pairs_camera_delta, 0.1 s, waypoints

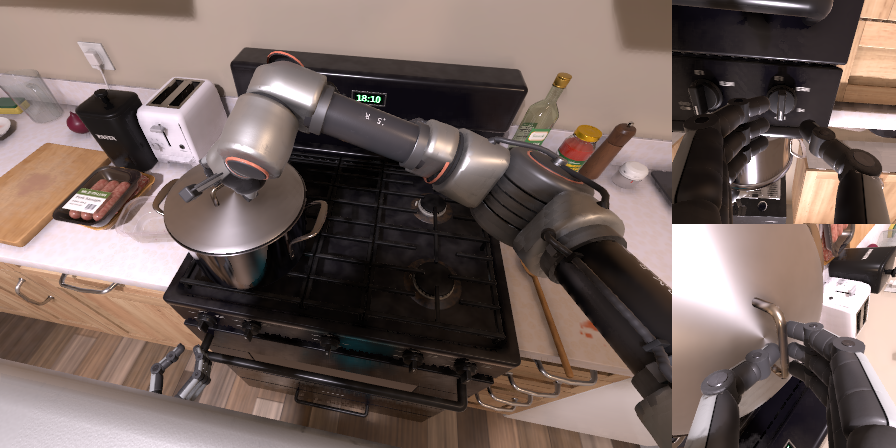R -194 -85 561, -45 5 89, -58 -77 -25, 4, tips 0 -12 145, 23 9 146, 0 10 146, -23 10 146. L -322 286 672, 17 -77 61, -98 -14 11, 29, tips 0 25 145, 23 -22 146, 0 -22 146, -23 -22 146. Camera 1554, 0 -62 -78

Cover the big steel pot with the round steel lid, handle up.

R: position x=+3 y=+0 z=-6 rotation rx=-0.1 ry=+0.0 rz=+0.0 grip=+1 thumb thumb_x=+0 thumb_y=-1 thumb_z=+0 index index_x=+0 index_y=+1 index_z=+0 middle middle_x=+0 middle_y=+1 middle_z=+0 ring ring_x=+0 ring_y=+1 ring_z=+0 | L: position x=+6 y=-20 z=+16 rotation rx=-0.1 ry=+0.4 rz=-0.3 grip=-10 thumb thumb_x=+0 thumb_y=-4 thumb_z=+0 index index_x=+0 index_y=+3 index_z=+0 middle middle_x=+0 middle_y=+3 middle_z=+0 ring ring_x=+0 ring_y=+3 ring_z=+0
